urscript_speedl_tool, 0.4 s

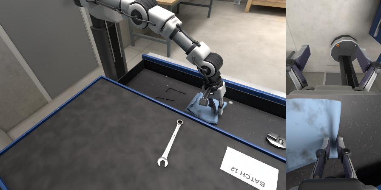R 267 565 447, 27 94 -19, 77 -33 -55, 14. L 476 309 952, 0 100 0, -59 0 -81, 96. Camera 595, -6 71 71, 100 8 0

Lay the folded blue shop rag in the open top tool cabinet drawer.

speedl(in_tool([-0.001, 0.022, -0.048, 0.07, 0.03, 0.01]), a=5) # right
rq_move(193) # right
speedl(in_tool([0.000, 0.000, 0.000, 0.00, 0.00, 0.00]), a=5) # left
rq_move(0) # left
